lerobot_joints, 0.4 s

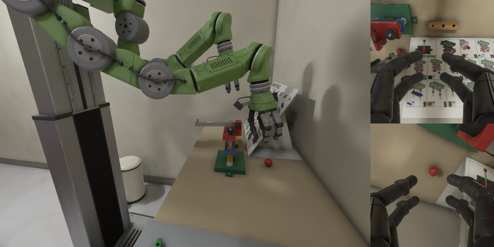R joints -25 39 9 57 38 -118 -51, 630 55 126, 17 5 -99, -43 90 -3, 42, tips 18 -29 147, 18 29 147, -18 29 146, -18 -29 146. L joints 2 -20 92 55 116 152 25, 515 214 270, 21 1 -98, -1 100 0, 26, tips 18 21 147, 18 -21 147, -18 -21 146, -18 20 147. Torso joints 735. Base. Camera 543 -552 345, -30 91 -28, 95 29 -6
{"right_j1.pos": -25.4, "right_j2.pos": 39.4, "right_j3.pos": 9.0, "right_j4.pos": 57.2, "right_j5.pos": 38.0, "right_j6.pos": -118.0, "right_j7.pos": -50.6, "right_grip.pos": 33, "right_thumb_x.pos": 18.2, "right_thumb_y.pos": -28.6, "right_thumb_z.pos": 146.6, "right_index_x.pos": 18.4, "right_index_y.pos": 29.1, "right_index_z.pos": 146.8, "right_middle_x.pos": -18.4, "right_middle_y.pos": 29.0, "right_middle_z.pos": 146.5, "right_ring_x.pos": -18.4, "right_ring_y.pos": -29.0, "right_ring_z.pos": 146.5, "left_j1.pos": 2.0, "left_j2.pos": -20.1, "left_j3.pos": 91.5, "left_j4.pos": 55.3, "left_j5.pos": 116.5, "left_j6.pos": 152.1, "left_j7.pos": 25.0, "left_grip.pos": 21, "left_thumb_x.pos": 18.0, "left_thumb_y.pos": 20.9, "left_thumb_z.pos": 146.6, "left_index_x.pos": 18.4, "left_index_y.pos": -21.4, "left_index_z.pos": 147.1, "left_middle_x.pos": -18.4, "left_middle_y.pos": -20.9, "left_middle_z.pos": 146.4, "left_ring_x.pos": -18.4, "left_ring_y.pos": 20.5, "left_ring_z.pos": 146.7, "t1.pos": 734.6, "forward.pos": 0.0, "left.pos": 0.0, "turn_left.pos": 0.0}

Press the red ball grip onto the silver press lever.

{"right_j1.pos": -22.5, "right_j2.pos": 37.4, "right_j3.pos": 2.5, "right_j4.pos": 56.4, "right_j5.pos": 34.8, "right_j6.pos": -98.8, "right_j7.pos": -78.2, "right_grip.pos": 33, "right_thumb_x.pos": 18.2, "right_thumb_y.pos": -29.2, "right_thumb_z.pos": 146.0, "right_index_x.pos": 18.4, "right_index_y.pos": 29.2, "right_index_z.pos": 146.8, "right_middle_x.pos": -18.4, "right_middle_y.pos": 29.4, "right_middle_z.pos": 147.0, "right_ring_x.pos": -18.4, "right_ring_y.pos": -29.2, "right_ring_z.pos": 147.0, "left_j1.pos": 2.0, "left_j2.pos": -20.3, "left_j3.pos": 91.5, "left_j4.pos": 55.5, "left_j5.pos": 116.4, "left_j6.pos": 152.0, "left_j7.pos": 25.1, "left_grip.pos": 21, "left_thumb_x.pos": 18.0, "left_thumb_y.pos": 21.7, "left_thumb_z.pos": 146.7, "left_index_x.pos": 18.4, "left_index_y.pos": -21.5, "left_index_z.pos": 147.1, "left_middle_x.pos": -18.4, "left_middle_y.pos": -21.4, "left_middle_z.pos": 146.4, "left_ring_x.pos": -18.4, "left_ring_y.pos": 20.5, "left_ring_z.pos": 146.6, "t1.pos": 734.7, "forward.pos": 0.0, "left.pos": 0.1, "turn_left.pos": 0.0}
